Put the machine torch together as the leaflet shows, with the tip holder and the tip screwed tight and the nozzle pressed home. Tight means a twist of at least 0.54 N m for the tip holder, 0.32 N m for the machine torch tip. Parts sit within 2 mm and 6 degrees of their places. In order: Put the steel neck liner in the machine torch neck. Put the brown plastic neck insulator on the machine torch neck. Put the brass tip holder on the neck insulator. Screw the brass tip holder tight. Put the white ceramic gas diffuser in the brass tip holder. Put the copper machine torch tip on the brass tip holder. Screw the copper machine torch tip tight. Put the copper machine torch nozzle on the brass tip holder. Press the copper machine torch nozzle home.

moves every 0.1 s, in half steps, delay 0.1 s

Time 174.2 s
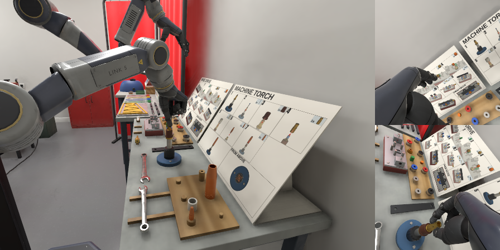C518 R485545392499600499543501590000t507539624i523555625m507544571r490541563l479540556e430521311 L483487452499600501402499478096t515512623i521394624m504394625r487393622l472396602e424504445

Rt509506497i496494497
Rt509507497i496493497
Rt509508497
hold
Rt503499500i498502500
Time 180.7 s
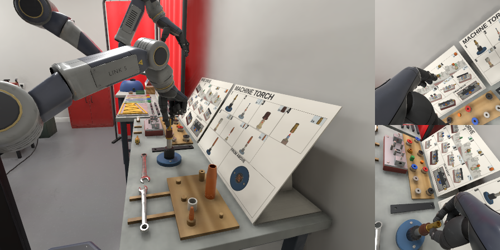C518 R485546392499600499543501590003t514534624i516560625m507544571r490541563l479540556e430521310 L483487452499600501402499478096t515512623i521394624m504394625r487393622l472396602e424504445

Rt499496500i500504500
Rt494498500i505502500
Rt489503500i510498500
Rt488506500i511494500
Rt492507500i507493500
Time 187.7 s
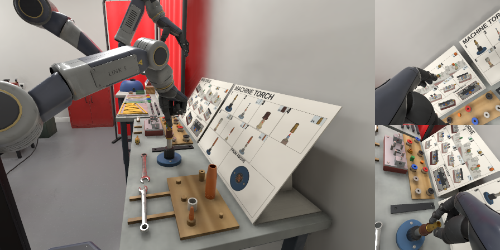C518 R485546392499600499543501590000t506540624i524555626m507544571r490541563l479540556e430521311 L483487452499600501402499478096t515512623i521394624m504394625r487393622l472396602e424504445

Rt509505498i496495497
Rt509506498i496494497
Rt509507497i497493497
Rt508508497i497492497
hold
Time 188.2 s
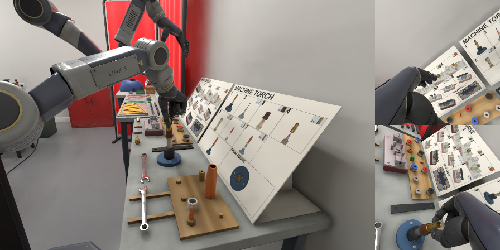C518 R485546392499600499543501590000t512536624i518558626m507544571r490541563l479540556e430521311 L483487452499600501402499478096t515512623i521394624m504394625r487393622l472396602e424504445

Rt503498500i498502500
Rt502495500i499505500
Rt501495500i499505500
Rt497496500i502503500
Rt492500500i507500500
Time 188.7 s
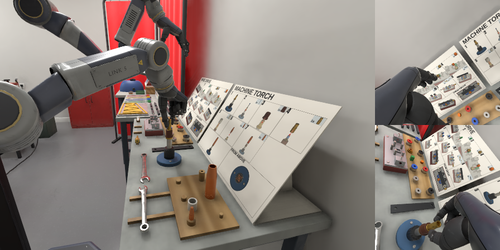C518 R485546391499600499543501590008t515531624i515563625m507544571r490541563l479540556e430521310 L483487452499600501402499478096t515512623i521394624m504394625r487393622l472396602e424504445

Rt488504500i511496500
Rt489506500i510494500
Rt496507499i505494499
Rt503509499i499492498
Rt508510499i495490498
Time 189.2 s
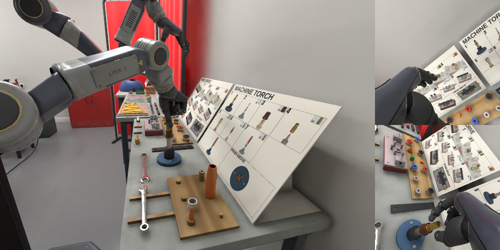C518 R485546392499600499543501590000t502537624i528557625m507544571r490541563l479540556e430521310 L483487452499600501402499478096t515512623i521394624m504394625r487393622l472396602e424504445

Rt509506500i495493499
hold
Rt507504499i497495498
Rt508504498i497495497
Rt509504498i496495497
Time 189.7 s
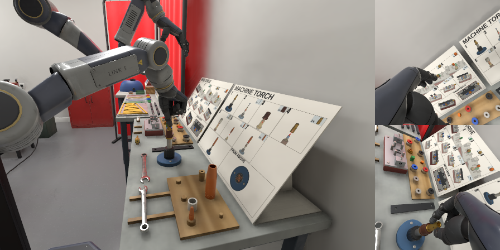C518 R485546392499600499543501590000t506540624i523555626m507544571r490541563l479540556e430521311 L483487452499600501402499478096t515512623i521394624m504394625r487393622l472396602e424504445

Rt510505498i496495497
Rt511505498i496495497
Ri497494498
Rt513507498
Rt510497502i497503501
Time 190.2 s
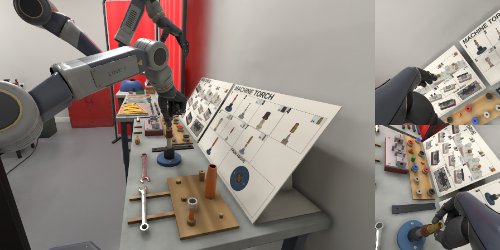C518 R484546392499600499542501591000t505537622i518556625m507544571r490541563l479540556e430521311 L482487452499600501403499478096t515512623i521394624m504394625r487393622l472396602e424504445

Rt510495501i498505500
Rt506493501i499506500
Rt501495500i500504500
Rt494498500i505502500
Rt489502500i510498500
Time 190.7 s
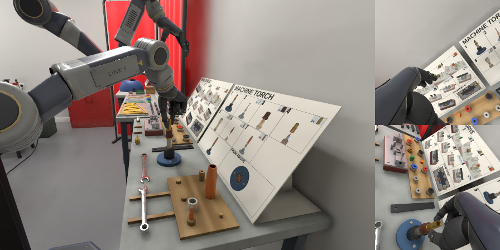C518 R485546391499600499543501590009t514530624i516564626m507544571r490541563l479540556e430521310 L483487452499600501402500478096t515512623i521394624m504394625r487393622l472396602e424504445

Rt488506500i511495500
Rt493507500i507493500
Rt500508500i501492499
Rt506509499i496491497
Rt508510499i494490497
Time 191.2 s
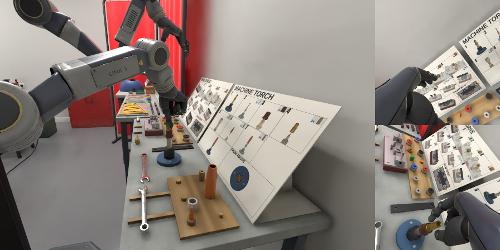C518 R485546392499600499543501590000t503538624i527555625m507544571r490541563l479540556e430521310 L483487452499600501402499478096t515512623i521394624m504394625r487393622l472396602e424504445

Rt508504499i496494498
Ri497495498
Rt508504499i497495498
Rt509504499i497495498
Ri496495497
Rt511505498i496495497
Ri496494497
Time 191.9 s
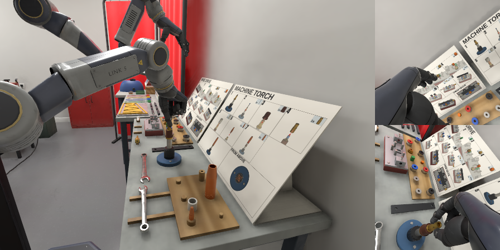C518 R485546392499600499543501590000t506539623i522555625m507544571r490541563l479540556e430521311 L483487452499600501402499478096t515512623i521394624m504394625r487393622l472396602e424504445

Rt512506498i497494498
Rt513507498
Rt510505499i499494498
Rt506498500i500500499
Rt505492501i499506500
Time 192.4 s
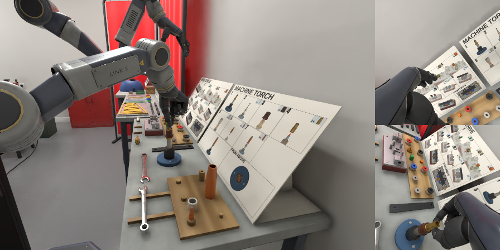C518 R486546391500600499543501590000t511538623i516558625m507544571r490541563l479540556e430521310 L483487452499600501402499478096t515512623i521394624m504394625r487393622l472396602e424504445

Rt505492501i499506500
hold
R498500500t500498500i500502500
Rt499499500
Rt501500500
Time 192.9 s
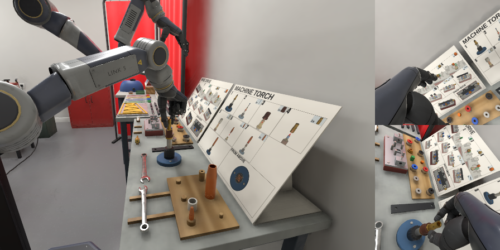C518 R485546392499600499543501590009t516530624i515564625m507544571r490541563l479540556e430521310 L482487452499600501402500478096t515512623i521394624m504394625r487393622l472396602e424504445

Rt500500501m500500501r500500501
Rm499499503r500500502l500499502
Rm499499503l500499503
Rt500498500i500502501m499500502r500500502
Rr500500502l500500502
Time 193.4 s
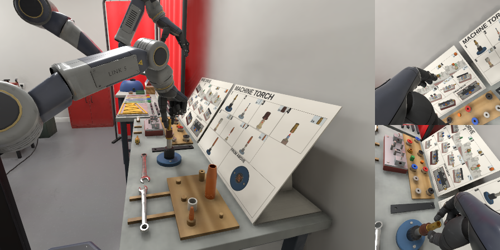C518 R485546392499600499543501590009t515529625i515565625m506543573r490541564l479539558e430521310 L483487452499600501402499478096t515512623i521394624m504394625r487393622l472396602e424504445

hold
R498502498
hold
R498502500
hold
hold
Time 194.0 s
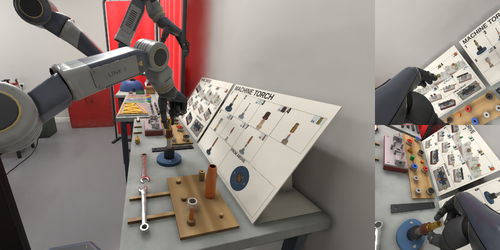C518 R485546392499600499543501590013t515527625i516567626m506544574r490541566l479539560e430521311 L483487452499600501402499478096t515512623i521394624m504394625r487393622l472396602e424504445

R498500498
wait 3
R498500500
hold
R498500498
R498500498
hold
hold
R496498500
R496496498
R496496498
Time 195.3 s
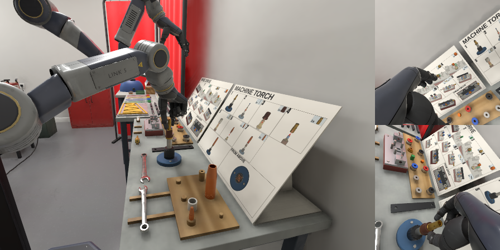C518 R485547392499600499543501590013t515527625i516567626m506544574r490541566l479539560e430521311 L483487452499600501402499478096t515512623i521394624m504394625r487393622l472396602e424504445

R498496500
R498494500
hold
hold
hold
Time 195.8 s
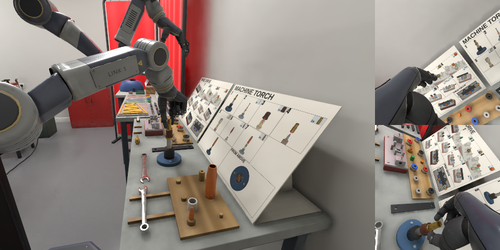C518 R485546392499600499543501590013t515527625i516567626m506544574r490541566l479539560e430521311 L483487452499600501402499478096t515512623i521394624m504394625r487393622l472396602e424504445

Rt500506500i500493500
hold
Rt499506500i500492500
Rt500505500i501492500
Rt500505500i500497499
Rt500501500i500496499
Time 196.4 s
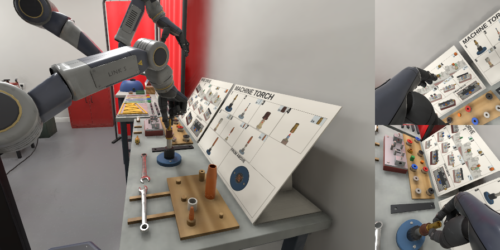C518 R485546392499600499543501590002t515534625i516560627m506544574r490541566l479539560e430521311 L483487452499600501402499478096t515512623i521394624m504394625r487393622l472396602e424504445

Rt501506498i502489497r500500499l500500499
Rt501510496i503484495m501500497r500500497l500500497
Rt501513495i503481493l501500497
Rm500500497r500500497
R496498498i503483494m500500497r500500497l501501498
Rm500500497l500500498
Rm500500497r500500497l500500498
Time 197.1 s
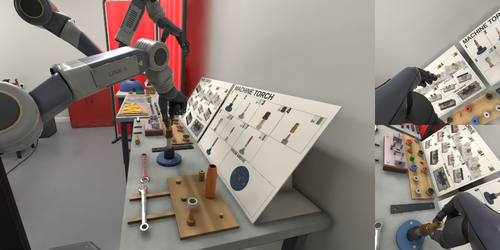C518 R485546392499600499543501590001t515535624i516558626m506544570r490541562l479540556e430521311 L483487452499600501402499478096t515512623i521394624m504394625r487393622l472396602e424504445

R498498498m500500497l500500498
Rm500500497r500501497l500501498
hold
Rm500500497r500501498l500501498
hold
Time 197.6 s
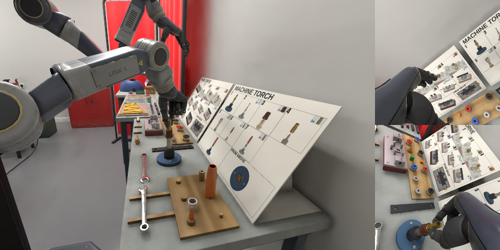C518 R485546392499600499543501590001t515535624i516558627m506544566r490541558l479540553e430521311 L483487452499600501402499478096t515512623i521394624m504394625r487393622l472396602e424504445

Rm500501498r499501498
hold
hold
R496498498500506500500
R498498500500520500500
R498498500500528500500
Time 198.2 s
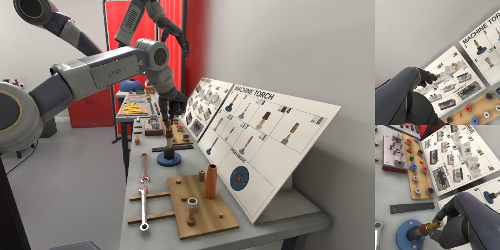C518 R485546392499600499545501589001t515535624i516558627m506545563r490542556l478541551e430521311 L483487452499600501402499478096t515512623i521394624m504394625r487393622l472396602e424504445

R498498498500530500500
R498498498500530500500
R498498500500530500500
R498498500500530500500
R498498498500530500500t505514496r500501499l500501499
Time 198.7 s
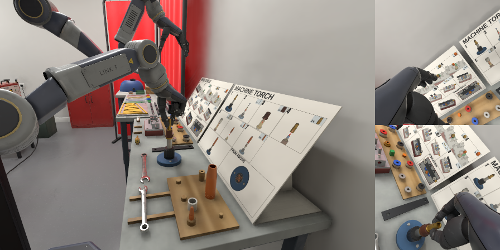C518 R485546392499600500568501574002t513534624i517557626m506545563r490542556l478541551e426524313 L483487452499600501402499478096t515512623i521394624m504394625r487393622l472396602e424504445

R498498498500530500500
R498498498500532500500
R498498498498532500500
R498498498498530500500t508514496i501486495
R498498498500530500500
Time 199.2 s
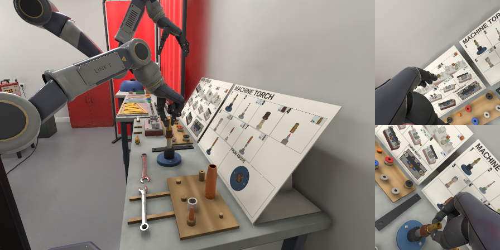C518 R485546392499600501585501553001t511534624i517556626m506545563r490543555l478542551e424525317 L483487452499600501402499478096t515512623i521394624m504394625r487393622l472396602e424504445

R498498496500530498500t511515496
R500498496498530498500
R500498498498532500500
R502498496500532500500
R502498496500532500500t499512496
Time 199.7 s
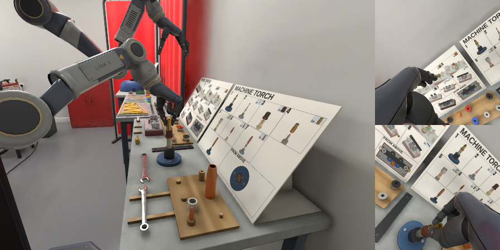C518 R485546393499600500596501528000t517536624i516555626m506545563r490543555l478542551e425525321 L482487453499600501403499478096t515512623i521394624m504394625r487393622l472396602e424504445

R498498496498524500500t494505498i502487495
hold
hold
R495500495500504500500
R497500494500520500500t493493503i500501500m500499511r500497511l501497509
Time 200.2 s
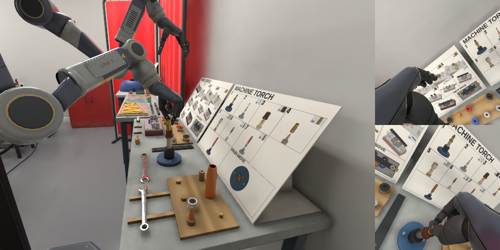C518 R486546394499600500600501508000t522546621i517552625m506545563r490543555l478542551e427525325 L483487453499600501402499478096t515512623i521394624m504394625r487393622l472396602e424504445

R496500497500536502500t493495503
R498500498498544502500
R498502498498544502500t493497502i500499500
R498502498498544500500t494496501i501496499
R498502498498542500500t495502499i501490497m500500499r500501498l500500499
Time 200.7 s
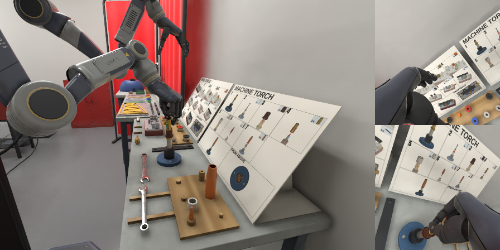C518 R486546394499600501597501476000t521545623i516556626m506544574r490540566l479539559e430522331 L483487452499600501402499478096t515512623i521394624m504394625r487393622l472396602e424504445

R498500498500526502500t496507497i502485495m500500497r500500497l501500497
Rt497509497i503485495
R496500498500502500500m500500497r500500497l501501497
Rm500500497r500500497
Ri502485494m500500497r500500497l500500498
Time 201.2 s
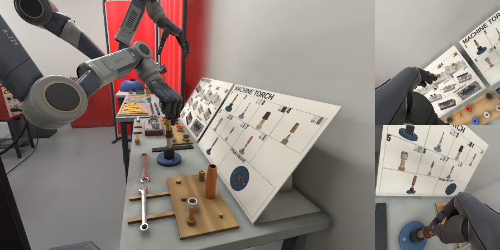C518 R487546394499600501590501456000t520545623i517554626m507544571r490540563l479539556e432520337 L483487452499600501402499478096t515512623i521394624m504394625r487393622l472396602e424504445

Rr500500498l500500498
Rt496504498i500490496m500499500r500501500l501500500
Rt495496500i499499499m500499504r500500503l500500502
Rt495491501i498506500m500500506r500500504
Rt496491501i499506500r500500504l500500503
Ri499506500r500500502l500500503
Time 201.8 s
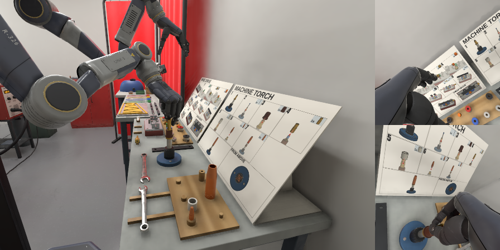C518 R487546394499600501590501457000t517540624i516554626m507543572r490540563l479540556e432520337 L483487452499600501402499478096t515512623i521394624m504394625r487393622l472396602e424504445

Rt499497500r500500502l500500502
Rl500500501
Rl500499501
hold
hold
R500498498500486500500
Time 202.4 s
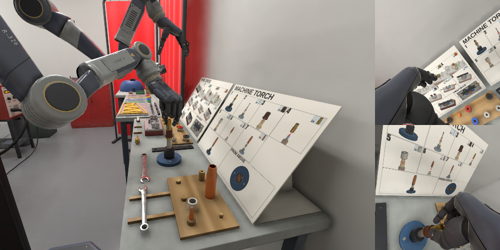C518 R486546394499600501590501457003t515534624i516560626m507544574r490540566l478539560e432520337 L483487452499600501402499478096t515512623i521394624m504394625r487393622l472396602e424504445

R500498496500462500500
R499500492500446500500
R501500492502440500500
R503498492502438500500
R503498494500438500500
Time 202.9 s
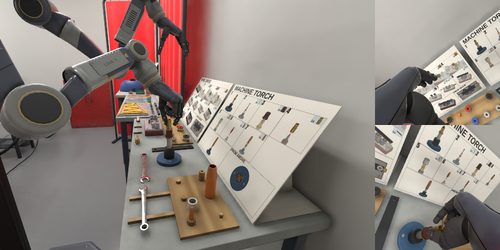C518 R487546393498600501600502497005t517532625i516560626m507544574r490540566l478539560e428524329 L482487452499600501402499478096t515512623i521394624m504394625r487393622l472396602e424504445

R503500492500440500500t496502500
R503500492502440500500t495503499
R505500489502440500500t493504499
R500498498500524500500t493506498
hold
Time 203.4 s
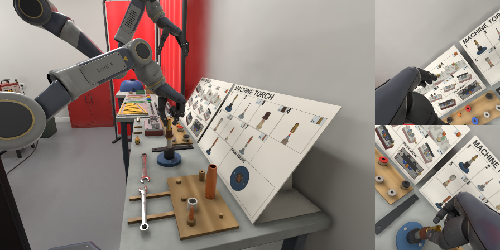C518 R486546393497600500589502545008t518529625i516560626m507544574r490540566l478539560e424526320 L482487452499600501403500478096t515512623i521394624m504394625r487393622l472396602e424504445

Rt494507498
Rt497507498
Rt498508498
R503498496500510498500t499509498
R503498496500526498500
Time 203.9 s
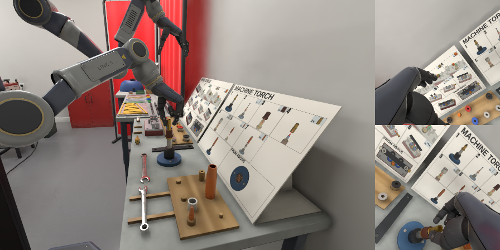C518 R486546394498600500596502527007t513531625i516560626m507544574r490540566l478539560e425526323 L482487452499600501402499478096t515512623i521394624m504394625r487393622l472396602e424504445

R503498496500536500500t499510498
R504498498500540500500t500510497
R504498498500540500500
R504496498500540500500t501510497
R504496498500532498500t502510497
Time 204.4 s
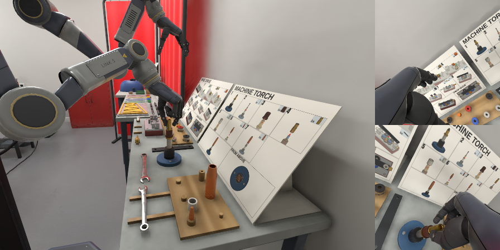C518 R486546393497600501600503498005t512532624i516560626m507544574r490540566l478539560e426525328 L482487452499600501402500478096t515512623i521394624m504394625r487393622l472396602e424504445

R504496500500516498500t503510498
Rt504510498
Rt505510498
Rt506511497
Rt504505499i501495500
R504496500t503503500
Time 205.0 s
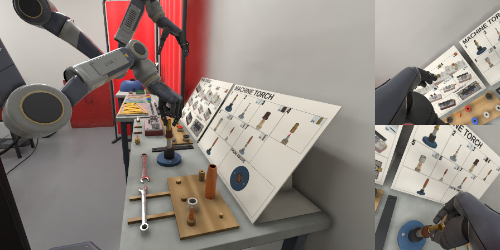C518 R486546393498600501599502485004t513533625i516560626m507544574r490540566l478539560e428524331 L482487452499600501402500478096t515512623i521394624m504394625r487393622l472396602e424504445

R502496498t502502500i500494500
R500498498i501494500
Rt502506498i501497499
Rt502512497i501493497m500500499r500500499l501501499
Rt503516495i502489495m500500497r500500497l501500497
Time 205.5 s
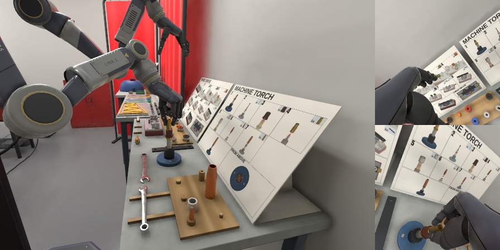C518 R487546393498600501599502484003t514531625i517555626m507544574r490540566l478539560e428524330 L483487452499600501402499478096t515512623i521394624m504394625r487393622l472396602e424504445

Rt503518495i502487495l501500497
Rt502513497i501492497m500500497r500500497l501500497
Rt502511497i501493497m500500497r500500497l501500497
Rt501510497i501494498m500500497r500500497
R499498494t500509497i501495498m500500497r500500497l500500498
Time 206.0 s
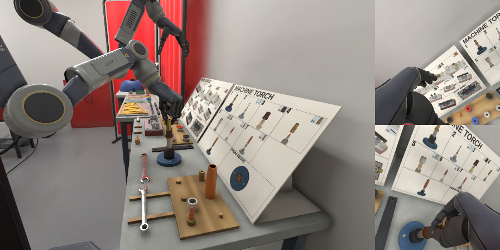C518 R486546394498600501599502485000t517537624i517550624m507544569r490540561l479539555e428524331 L483487453499600500403499478096t515512623i521394624m504394625r487393622l472396602e424504445

Rt499510496i500494497m500500497r500500497l500500498
Rt499511496i501493497m500500497l500501498
Rm500500497r500501498
Rm500500497l500501499
Rm500501498l500501499
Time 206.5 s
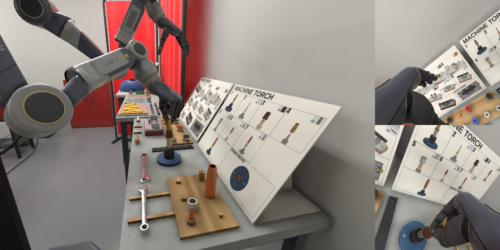C518 R486546394498600501599502485000t518540623i518547623m507544564r491540558l479540552e428524331 L483487453499600500403499478096t515512623i521394624m504394625r487393622l472396602e424504445

R499498494500512500500r499501499
R502498496500534500500l500501499
R502498498500548500500r500501499
R500498498498540500500r500502499
R500498498498520500500
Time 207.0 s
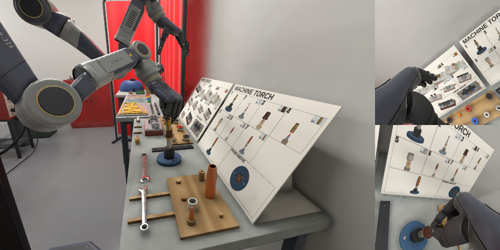C518 R487546394498600502592502461000t516540623i518547623m507545563r490541556l478541551e430522335 L483487452499600501402499478096t515512623i521394624m504394625r487393622l472396602e424504445

R500498498500506500500t499496501i499504502m500499511r500498510l501498509
Rt499500500r500498510
Rt500505499i500498499m500499507r500499506l500499505
Ri500497498
Rt500501500i499502500l500500499
Rt499497500i498508501m500500501r500500501l500500501
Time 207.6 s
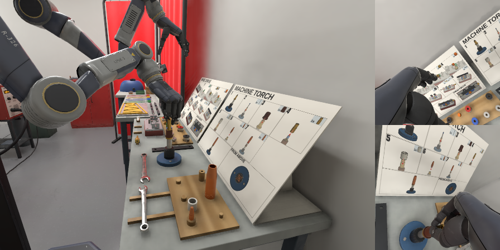C518 R487546394498600501590502456000t516538624i517550624m507543573r490540565l479540558e431521338 L483487452499600501402499478096t515512623i521394624m504394625r487393622l472396602e424504445

Rt500495500i499509501
Rt499496501i499507501
Rr500500501
hold
hold
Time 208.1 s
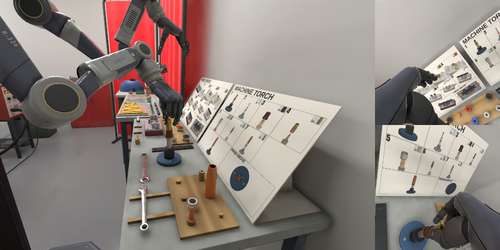C518 R487546394498600501590502456003t515534625i516560626m507543574r490540566l478540559e431521338 L483487452499600501402499478096t515512623i521394624m504394625r487393622l472396602e424504445

hold
R498500498500488500500
R499500494500466500500
R501498492500450500500
R499498492502444500500
R499498492502444500500t500500499
